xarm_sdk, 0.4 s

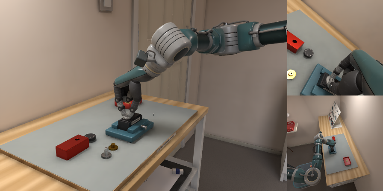R 562 36 78, 5 0 -100, 100 -5 5, 0, tips 16 35 124, 17 56 126, 7 44 67, -10 41 60, -22 40 54. Base. Camera 240 559 318, 44 -85 -30, -88 -47 2
arm.set_servo_cartesian([561.7, 35.7, 77.9, 177.2, 0.0, 87.3])
arm.set_gripper_position(0)
arm.move_thumb(15.6, 34.9, 124.1)
arm.move_index(16.6, 55.6, 125.6)
arm.move_middle(6.6, 44.1, 66.9)
arm.move_ring(-10.0, 41.4, 59.8)
arm.move_little(-21.7, 40.3, 53.9)
base.move(0.0, 0.0, 0.0)

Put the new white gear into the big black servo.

arm.set_servo_cartesian([561.6, 35.6, 75.2, 177.2, 0.0, 87.3])
arm.set_gripper_position(2)
arm.move_thumb(15.1, 38.8, 123.0)
arm.move_index(16.8, 52.5, 124.5)
arm.move_middle(6.6, 44.4, 66.2)
arm.move_ring(-9.9, 41.6, 59.7)
arm.move_little(-21.4, 40.2, 53.9)
